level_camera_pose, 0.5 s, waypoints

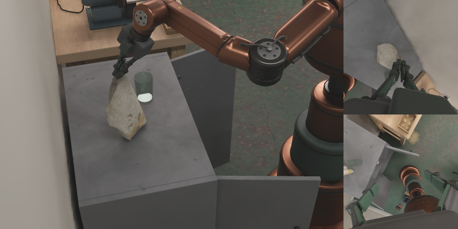R 165 851 1801, 0 100 0, 53 0 85, 138. L -197 1005 1336, -43 89 16, -68 -44 59, 3. Camera 2177, -2 67 75, 100 3 0
R541713700500600500553500585138 L451751584457589516432456559003

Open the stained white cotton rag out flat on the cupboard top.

L481787565463591521429458557005
